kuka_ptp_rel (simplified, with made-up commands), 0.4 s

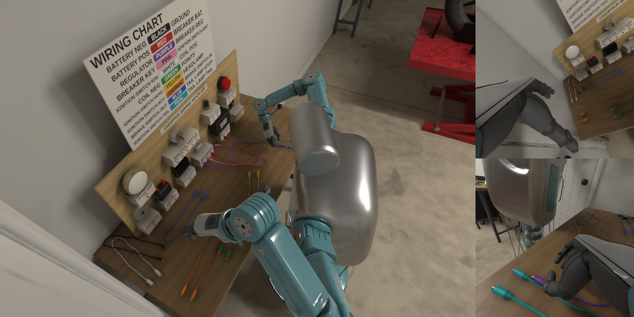R joints 108 85 -125 100 -49 85 107, 265 -392 840, -57 3 -82, 5 100 0, 11, tips 17 28 107, 17 65 108, 6 43 74. L joints 33 124 32 107 125 -92 32, 329 341 1283, 0 0 -100, -100 0 0, 96, tips 15 12 123, 21 -106 124, 4 -106 125. Torso joints 234. Base. Camera 171 576 1927, 20 -59 -78, -97 -25 -6

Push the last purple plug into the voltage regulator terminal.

R: PTP_REL {A1 -1.24, A2 3.62, A3 -0.06, A4 -1.83, A5 1.31, A6 -2.12, A7 0.32}
R: GRIP(11.0)
